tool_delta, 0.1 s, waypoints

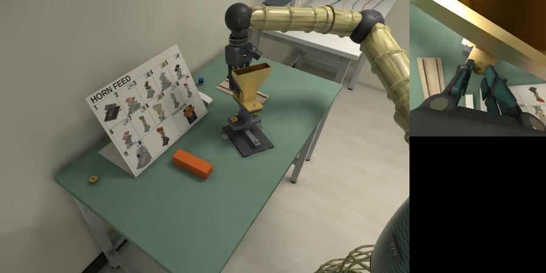R 131 596 869, 9 99 -14, -82 -1 -58, 27. Base. Camera 781, 1 70 71, 100 -1 0

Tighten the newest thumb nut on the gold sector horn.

R498503497503500484500 B500500499
